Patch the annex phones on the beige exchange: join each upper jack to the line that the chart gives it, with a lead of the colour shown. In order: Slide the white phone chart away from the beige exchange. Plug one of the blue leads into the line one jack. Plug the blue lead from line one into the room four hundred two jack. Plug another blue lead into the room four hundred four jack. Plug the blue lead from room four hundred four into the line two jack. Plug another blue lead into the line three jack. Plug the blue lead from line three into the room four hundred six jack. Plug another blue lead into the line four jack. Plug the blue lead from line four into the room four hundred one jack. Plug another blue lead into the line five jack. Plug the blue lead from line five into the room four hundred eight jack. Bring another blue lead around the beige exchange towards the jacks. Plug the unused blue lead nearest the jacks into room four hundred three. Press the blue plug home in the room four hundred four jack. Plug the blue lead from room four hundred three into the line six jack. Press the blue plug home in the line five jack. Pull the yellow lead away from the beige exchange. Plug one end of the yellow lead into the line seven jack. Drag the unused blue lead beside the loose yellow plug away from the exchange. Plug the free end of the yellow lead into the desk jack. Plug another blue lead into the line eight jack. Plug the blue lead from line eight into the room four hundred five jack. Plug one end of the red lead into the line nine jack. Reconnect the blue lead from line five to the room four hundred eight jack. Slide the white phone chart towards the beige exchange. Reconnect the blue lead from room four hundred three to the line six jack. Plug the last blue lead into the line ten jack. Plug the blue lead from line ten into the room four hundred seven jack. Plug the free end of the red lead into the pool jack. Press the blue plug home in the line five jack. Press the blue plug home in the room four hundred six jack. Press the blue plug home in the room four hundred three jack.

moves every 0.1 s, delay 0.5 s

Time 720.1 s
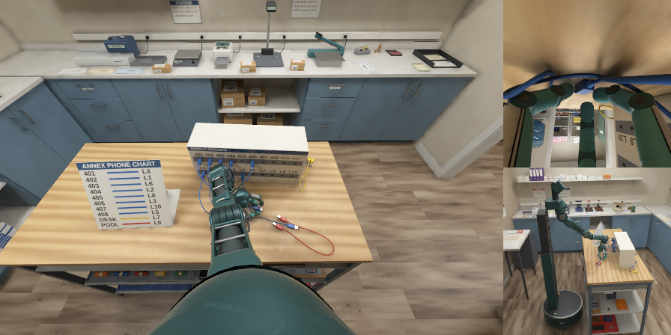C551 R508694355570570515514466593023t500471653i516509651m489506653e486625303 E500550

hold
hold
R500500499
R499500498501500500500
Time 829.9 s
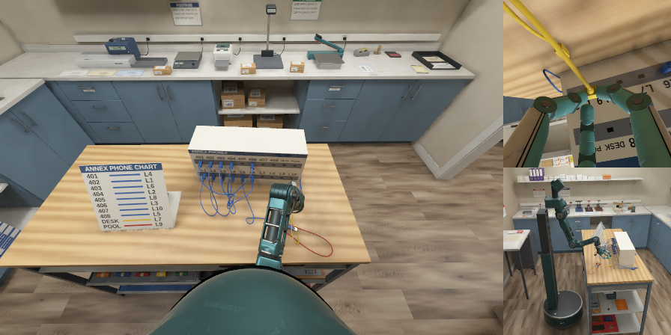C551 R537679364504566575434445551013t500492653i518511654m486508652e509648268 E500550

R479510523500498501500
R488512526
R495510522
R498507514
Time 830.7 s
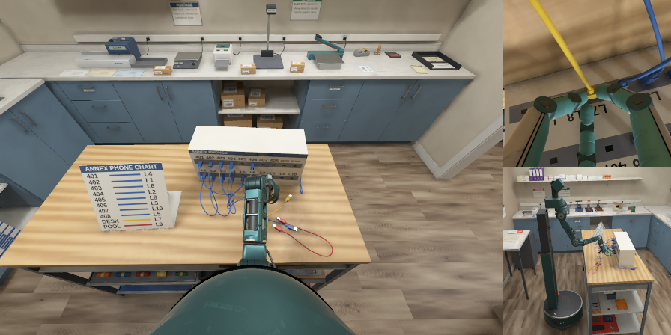C551 R515684377497566575431445546013t500492653i518511654m486508652e503646275 E500550

hold
R500500502
R499499504
R499499504
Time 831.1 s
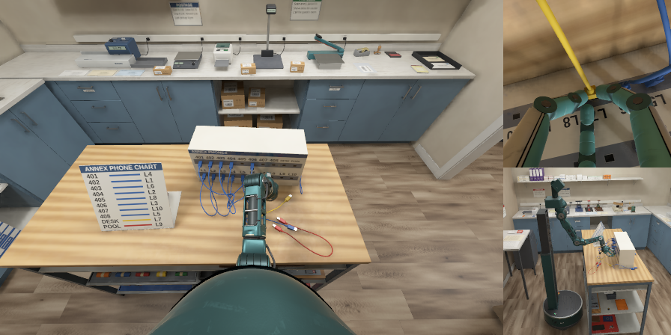C551 R515685379497566575431445546013t500492653i518511654m486508652e503644279 E500550

R499500503
R500500502
hold
hold
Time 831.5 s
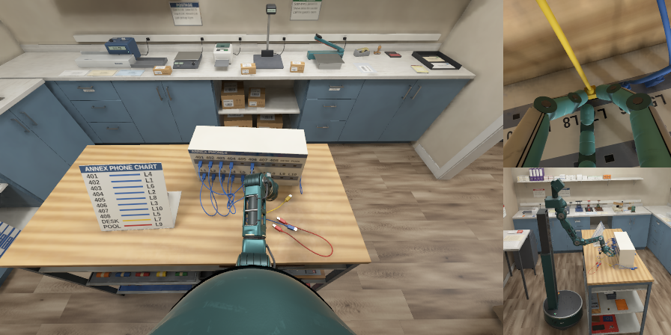C551 R515685380497566575431445546013t500492653i518511654m486508652e503644279 E500550

hold
hold
R500501501
hold
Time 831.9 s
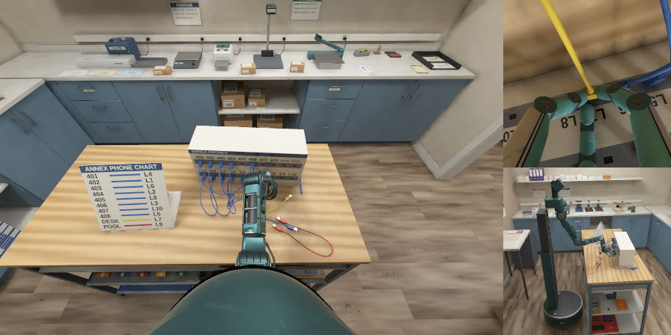C551 R514685381497566575431445546013t500492653i518511654m486508652e503644280 E500550

R501500503
R501499505
hold
R500500503
hold
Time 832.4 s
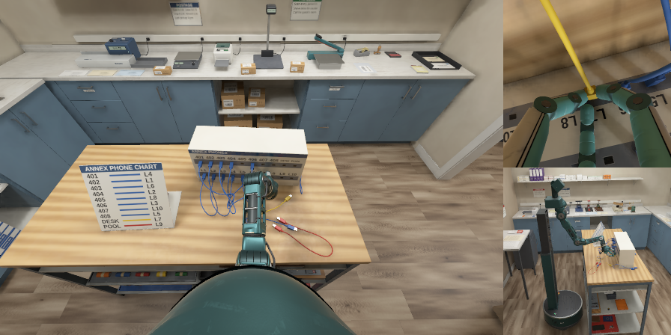C551 R514686381497566575431445546013t500492653i518511654m486508652e503644280 E500550

hold
R500500502
R500500504
R500500505
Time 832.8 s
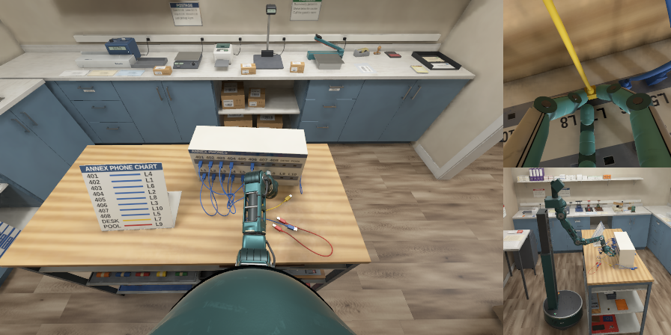C551 R515685382497566575431445546013t500492653i518511654m486508652e503643281 E500550

R500500505
hold
hold
R500501505
R500501506
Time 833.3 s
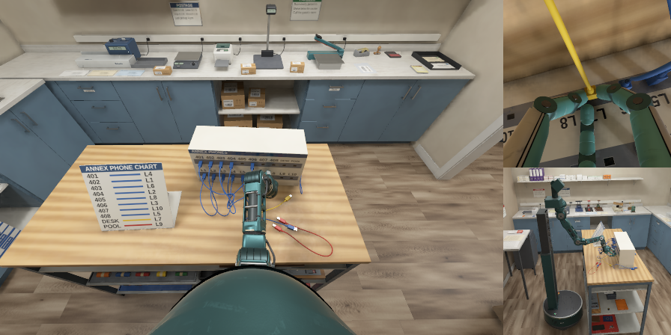C551 R515685382497567575431445546013t500492653i518511654m486508652e503643282 E500550

R500500507501501499500
R500500508
hold
hold
hold
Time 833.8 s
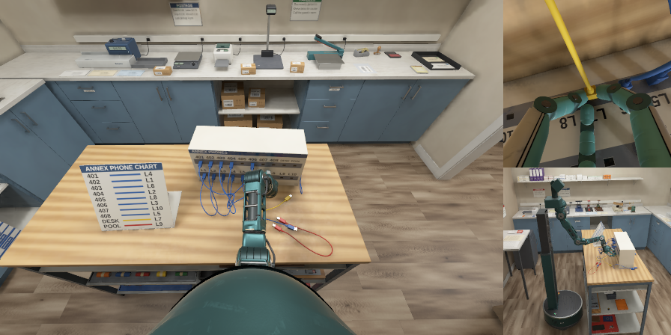C551 R515686383497567574431445546013t500492653i518511654m486508652e503643283 E500550

R500501504
R500501501
hold
hold
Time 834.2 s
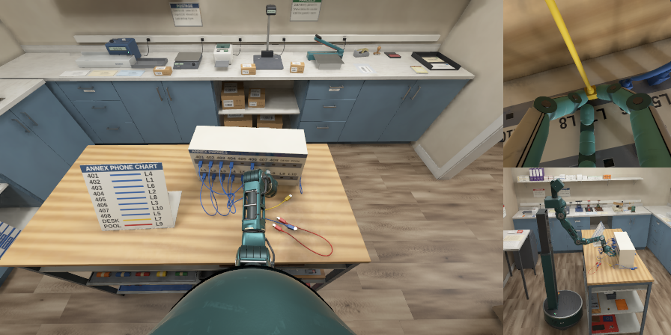C551 R515685384498567575430445547013t500492653i518511654m486508652e503642284 E500550

Rt500490500i502501500
Rt500489498i504502500
Rt500489497i505503500
Rt500494499i503502500
Rt500500502i500500499
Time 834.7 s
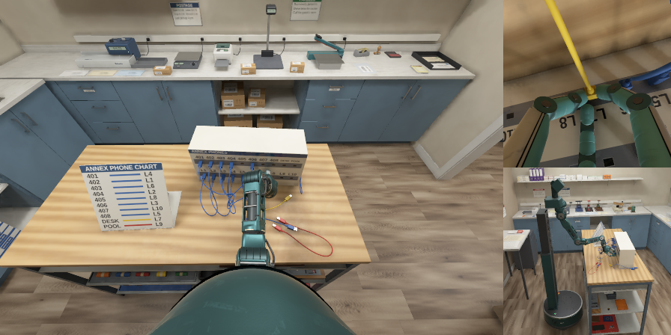C551 R514685383498566575430445547013t500492653i518511654m486508652e503643282 E500550

Rt500503503
Rt500504501
Ri500500499
hold
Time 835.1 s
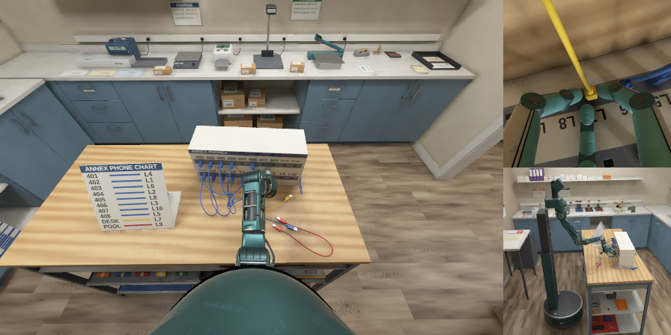C551 R514686383498566575430445546022t500482651i521512654m486508652e503643282 E500550

hold
R500500496500499500500
R499500493
R498501491499498500500
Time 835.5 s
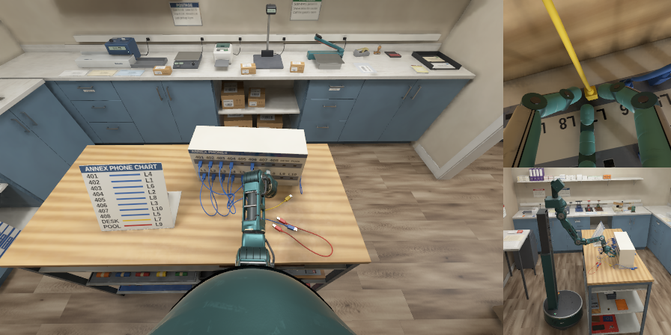C551 R514686383498566575431445546022t500483653i522512654m486508652e503643282 E500550

R497501493
R497501495500498501500
R497501497500498501500
R499501498500498500500
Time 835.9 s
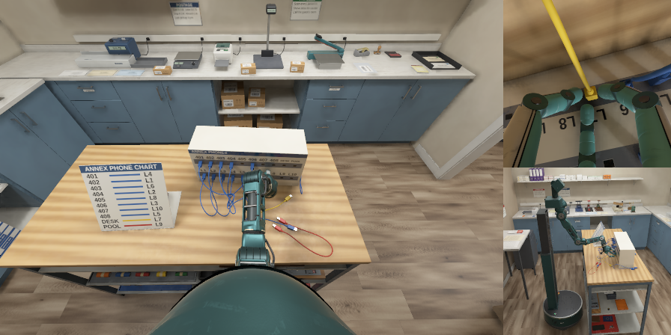C551 R514686382498566575430445546021t500484652i522512653m486508652e503643281 E500550

hold
R500500500
hold
hold
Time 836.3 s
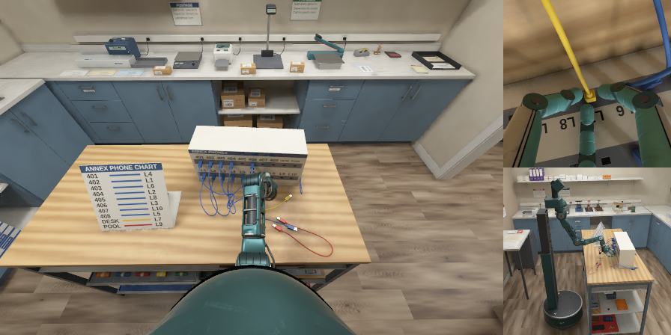C551 R513686380496567575429445545021t500484652i522512653m486508652e503644279 E500550

hold
R499500499
R499500498
R499501498
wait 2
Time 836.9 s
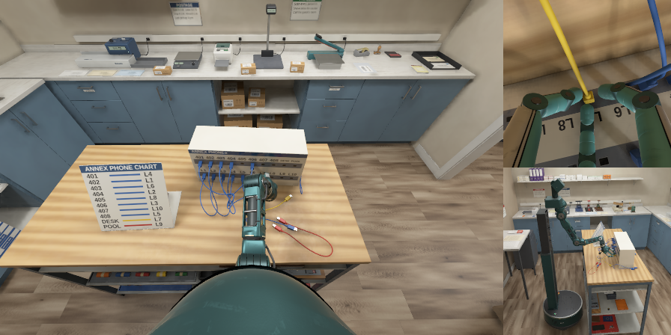C551 R513686379494567574429445544021t500484652i522512653m486508652e503645278 E500550

hold
Rt500508500i489494499
Ri488493498
Ri487493497
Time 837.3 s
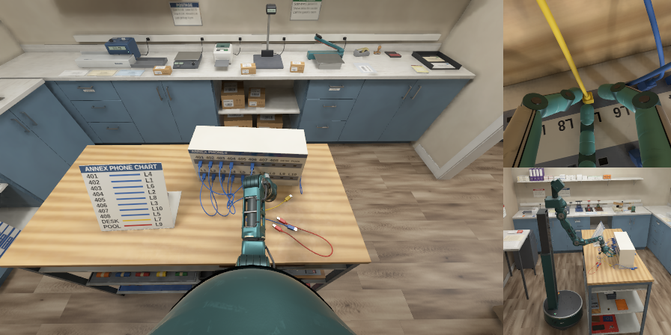C551 R513686379494567574429445544021t500484652i522512653m486508652e503645278 E500550

Rt500503500i487492495
Rt500503499i487492494
Rt500504499i486492493
Rt500505498
Rt500506497
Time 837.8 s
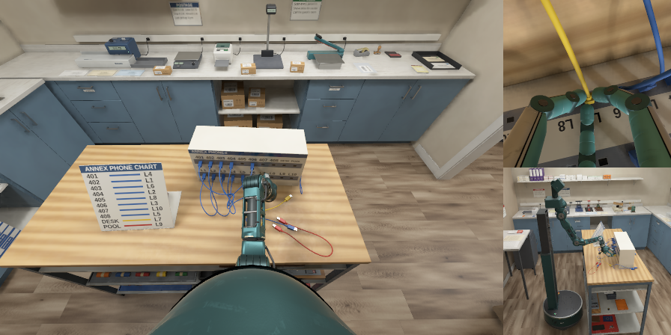C551 R513686378494567574429445544010t500491653i512507652m486508652e503645278 E500550

Rt500506496
Rt500507495
hold
hold
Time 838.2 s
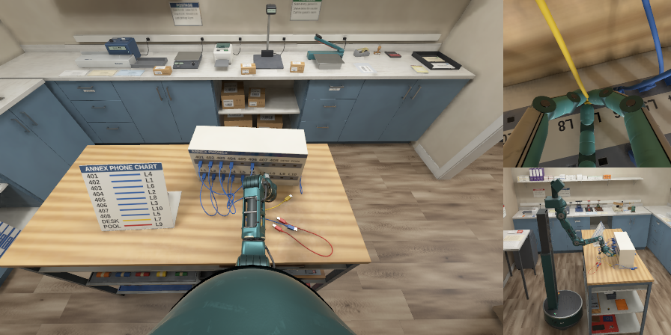C551 R513686378494567574429445544007t500491653i509505652m486508652e503645278 E500550

R500499504
R500499506
R500499507500500500500
R501499509t500503500
R501499510t500504500
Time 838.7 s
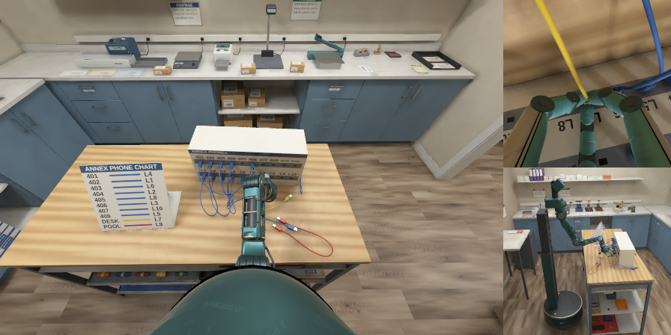C551 R513686378494567574429445544007t500491652i508505651m486508652e503645278 E500550

R501499511t500506500
R500500510t500510498
R500499510t500513495
R500499511t500515492
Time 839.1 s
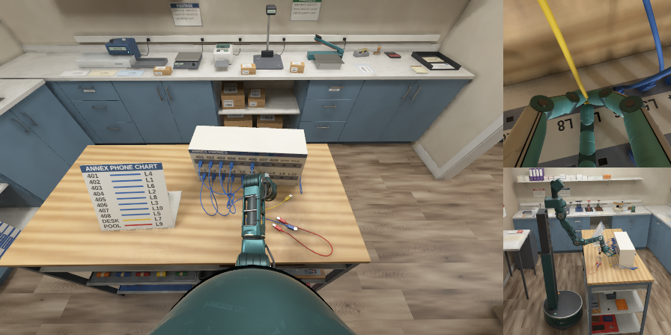C551 R513686380494567574429446544007t500490652i508505651m486508652e503644280 E500550

R501500512
hold
R500500512t500503497
Rt500504495
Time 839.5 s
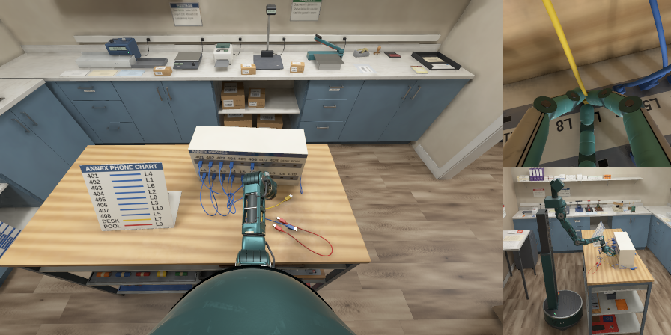C551 R513686381494568573429446544007t500489655i507504651m486508652e503644281 E500550

Rt500506494
R501500509t500511493
R501500506t500515493
R501500503t500519493
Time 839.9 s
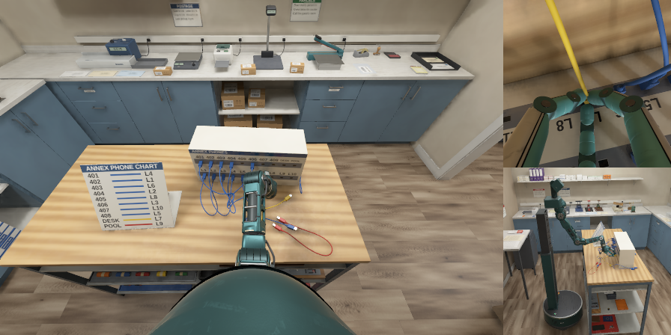C551 R513686382494568573429446544007t500490654i508505651m486508652e503643283 E500550

R500500501
R500500500
R499500500
hold
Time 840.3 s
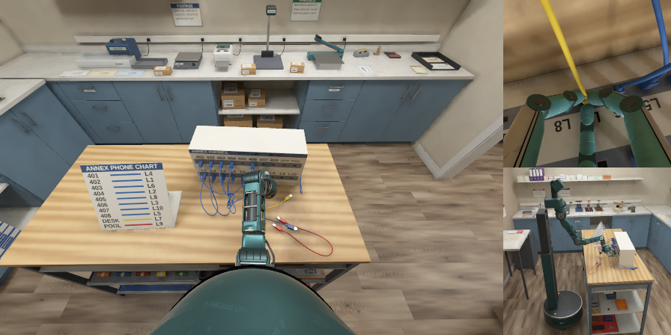C551 R513686382494568573428446544008t500487652i508505651m486508652e503643283 E500550

hold
Rt500489500i504502500
Rt500489497i509505499
Rt500489497
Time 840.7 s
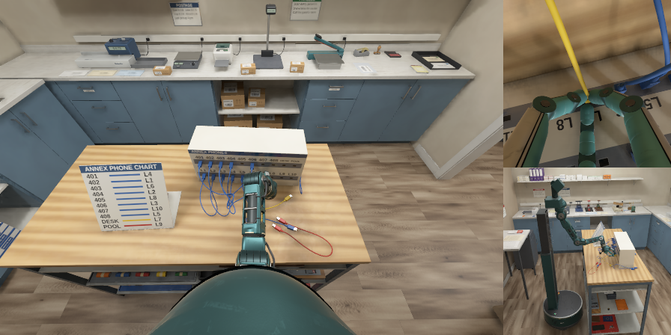C551 R513686381494567574429445544007t500491653i509505652m486508652e503644280 E500550

Rt500492499i509505499
Rt500499502i508504501
Rt500502502i505503501
Rt500504501
Ri500500501
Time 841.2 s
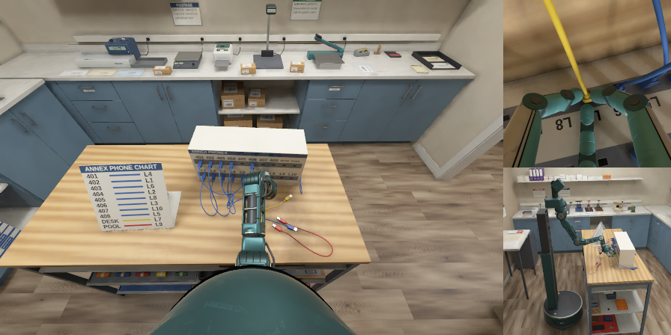C551 R513686381494567574429445544016t500483651i514508651m486508652e503644280 E500550

hold
hold
hold
R500496497
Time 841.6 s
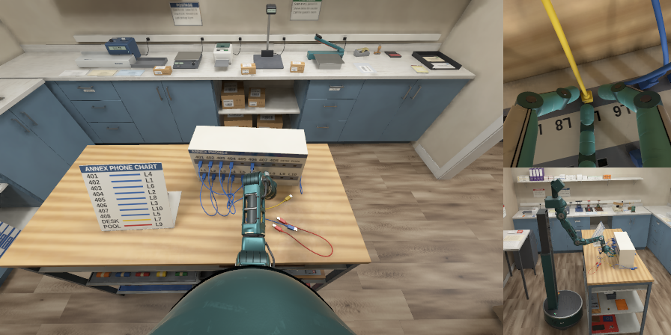C551 R513686381494567574429445544024t500481652i522513652m486508652e503644280 E500550

R500492494
R501487491
R504485489
R508482485
R513480482
R519481481
R525482482
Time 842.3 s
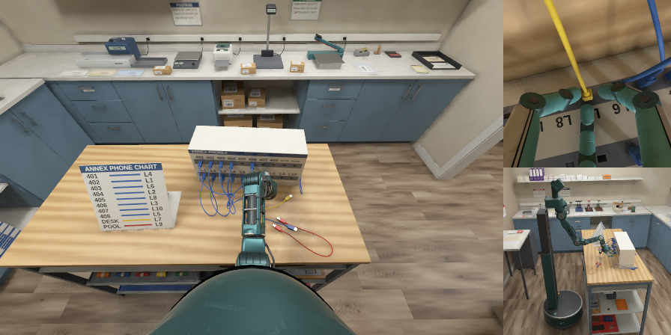C551 R513684380494567574429445544023t500482652i522513653m486508652e503644279 E500550

R530486484
R531490487
R521495492
hold
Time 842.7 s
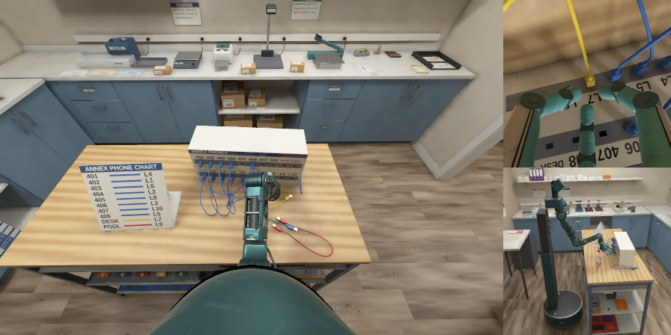C551 R516677374494567574429445544023t500482652i522513653m486508652e504646275 E500550

hold
hold
hold
R504503502499497499500
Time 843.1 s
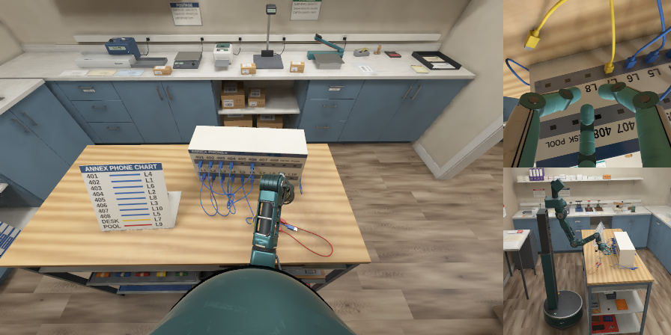C551 R527671367494567574429445544023t500482652i522513653m486508652e508647272 E500550

R510506505499493499500
R517509507498488498500
R522512508498485497500
R524513507498484496500
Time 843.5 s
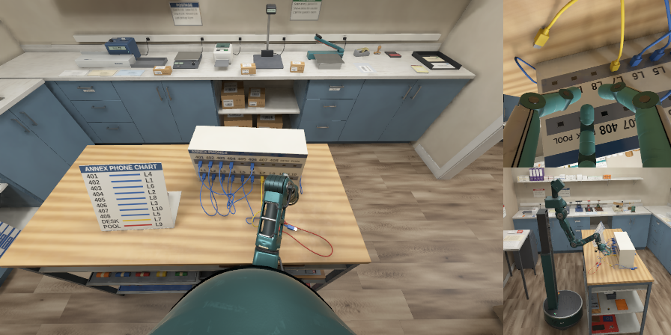C551 R529671366494567574429445544023t500482652i522513653m486508652e508647271 E500550

R525513507499484496500
R525513506500483495500
R525513506500483495500
R524513506501484495500
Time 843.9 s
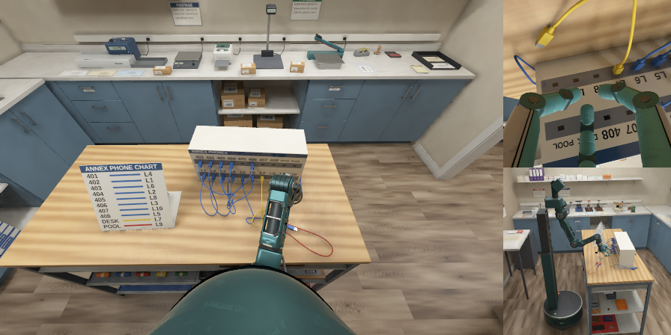C551 R533673368489568572424447538023t500482652i522513653m486508652e511646273 E500550

R524512507502485494500
R525512506502485493500
R525511504503485493500
R521508503503489494500
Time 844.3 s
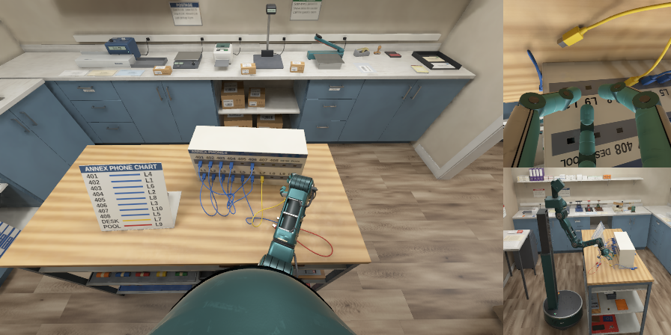C551 R543678371476570567414452519023t500482652i522513653m486508652e517644276 E500550

R514505501502494495500
R506502500
R501500500500499499500
hold
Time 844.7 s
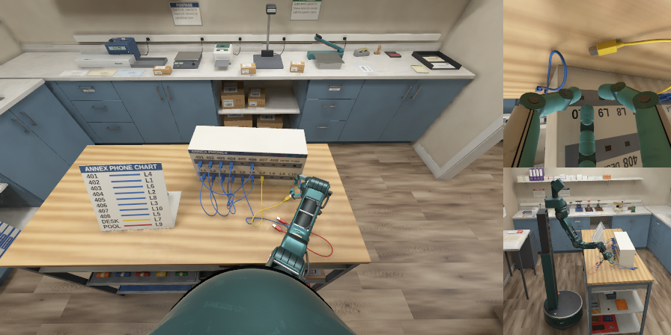C551 R552684374466572561409459497023t500482652i522513653m486508652e524640280 E500550

hold
R499503502
R498505505
R496508508
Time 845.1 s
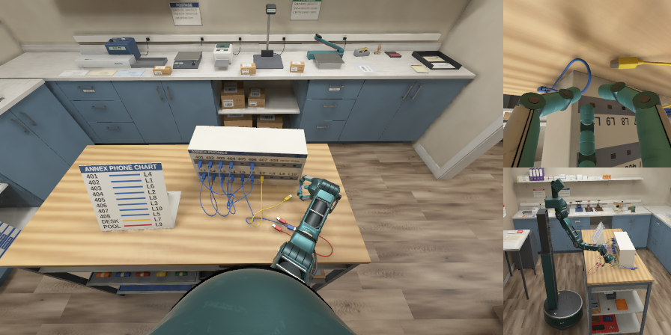C551 R558686375464572559407466486023t500482652i522513653m486508652e527638282 E500550

R494511509
R494513509
R495512509
R496509507
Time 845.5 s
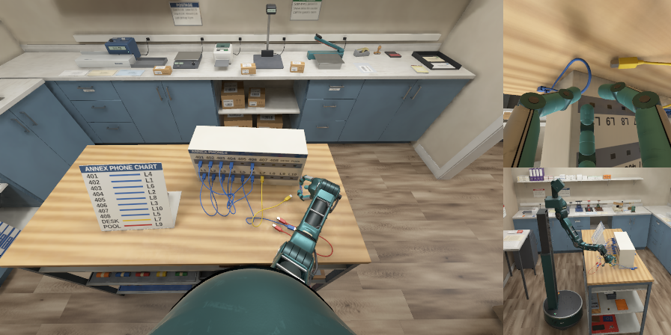C551 R559687375464572559407466486023t500482652i522513653m486508652e528638282 E500550

R497506505
hold
hold
R500500500
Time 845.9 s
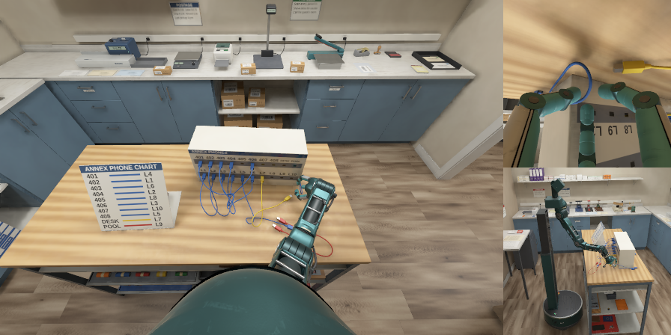C551 R556691378464572559407466485023t500482652i522513653m486508652e528636285 E500550

hold
Rt500508500i491495500m503498500
Ri491495501
Rt500506500i491495501
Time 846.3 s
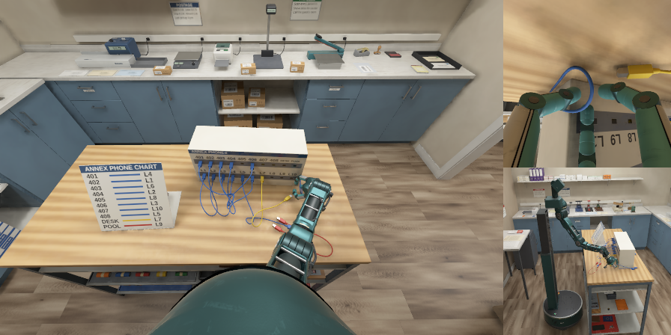C551 R555694381464572559407465485023t500482652i522513653m486508652e528635287 E500550

Ri491495499
hold
hold
hold
hold
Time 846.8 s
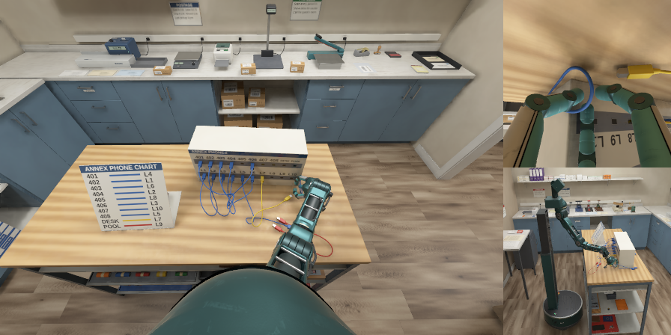C551 R555694381464572559407466486013t500488652i516509653m488507652e528635287 E500550

hold
hold
R501500494
R503499487
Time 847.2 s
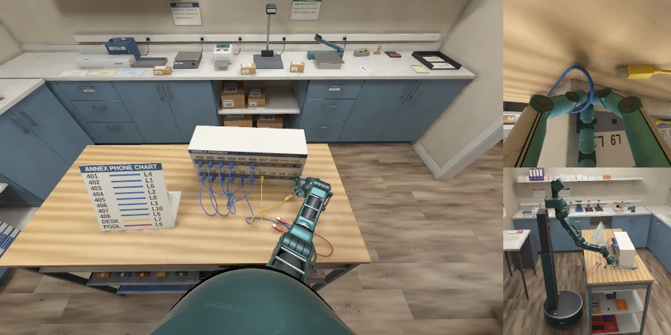C551 R555694381464572559407466486004t500490652i508504652m489506652e528635287 E500550

R505499480
R506499475
R506499473
R507498473
R506498473
R505499471
R504499469
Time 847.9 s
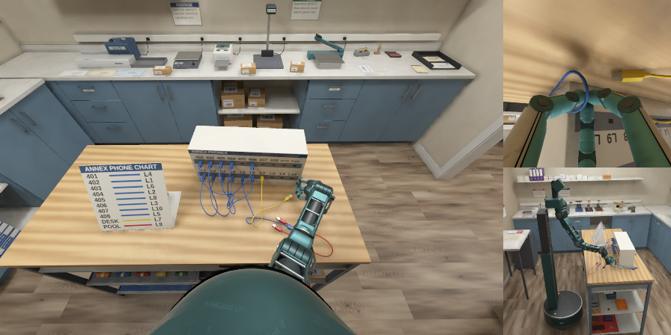C551 R556693376464572559407466486004t500490652i508504652m489506652e527638283 E500550

R505499468
R508500469
R511500473
R513500476
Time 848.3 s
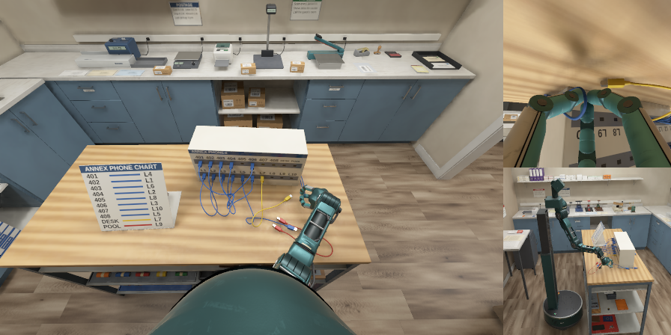C551 R559693365464572559407466486005t500488653i507504652m489506652e526643274 E500550

R515501477
R517501477500501500500
R518501477
R519500477500501500500
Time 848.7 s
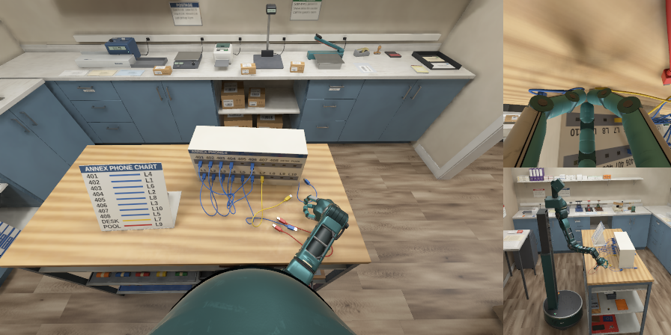C551 R562692353464572559407466486004t500490652i508504652m489506652e523646266 E500550

R519499479
R519500479
R520500479500501500500
R519501478
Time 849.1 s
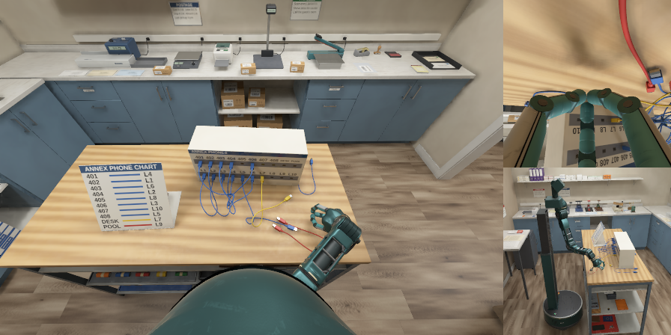C551 R568693343464572559407466486004t500490652i508504652m489506652e524648261 E500550

R519502478
R519503478
R519502478500501500500
R519502479
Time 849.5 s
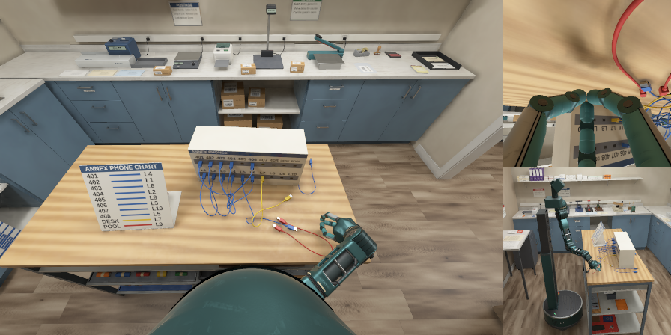C551 R576693334465572560407466487004t500490652i508504652m489506652e526647259 E500550

R518503480
R515503485
R510501490
R504500495
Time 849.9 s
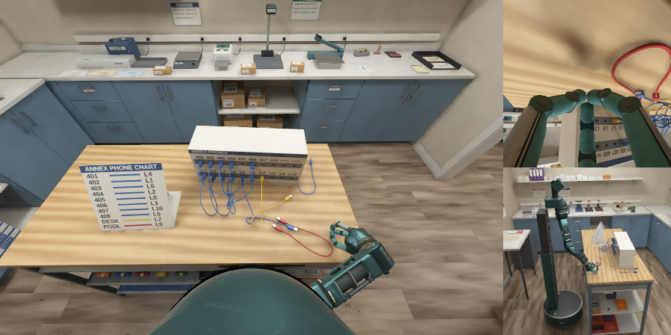C551 R584693325465572560407466487004t500490652i508504652m489506652e530647257 E500550

hold
hold
hold
R497498508499501500500
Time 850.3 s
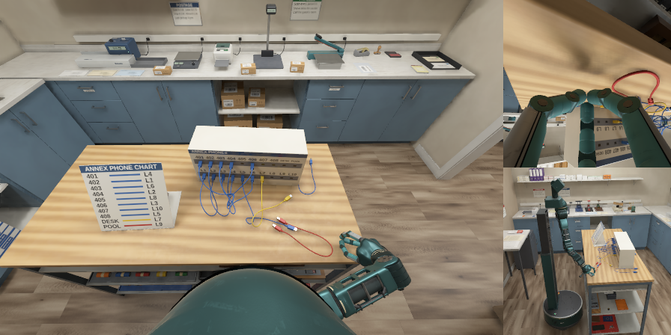C551 R592694317466572561407465488004t500490652i508504652m489506652e534646255 E500550

R492496517498502499500
R487493528498504499500
R484492536498504499500
R483491540497504499500
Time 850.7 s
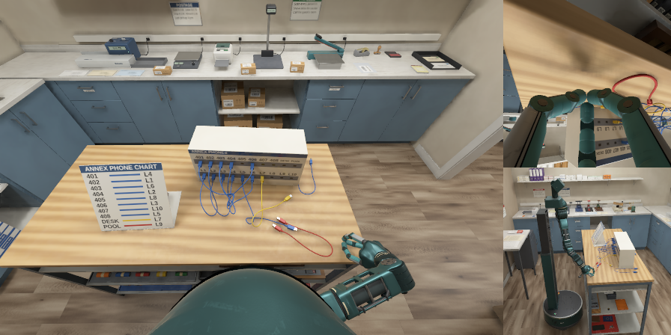C551 R593694316466572561407466488004t500490652i508504652m489506652e535645254 E500550

R484492541497505498500
R484493541498505498500
R484495541498505499500
R484498541497505499500
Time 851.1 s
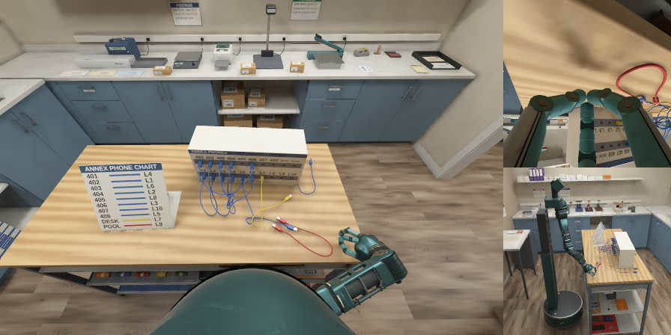C551 R590693322468573560406466492004t500490652i508504652m489506652e532646257 E500550

R484499541497505499500
R484501542498506499500
R485502543498506499500
R485503542498506499500
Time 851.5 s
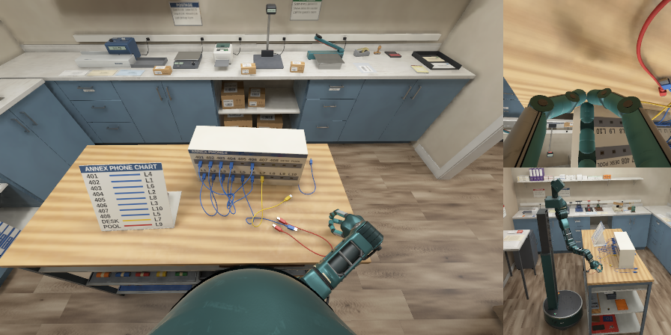C551 R583690339474576559405468499004t500490652i508504652m489506652e530645263 E500550

R487504541498506499500
R489508540498506500500
R492512538497506500500
R494513529498504499500
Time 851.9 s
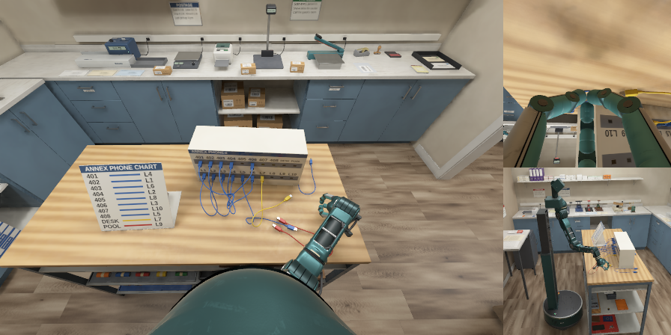C551 R576689356479579558405470508004t500490652i508504652m489506652e529642273 E500550

R496510517499502499500
R498506506
R500501501500501500500
hold
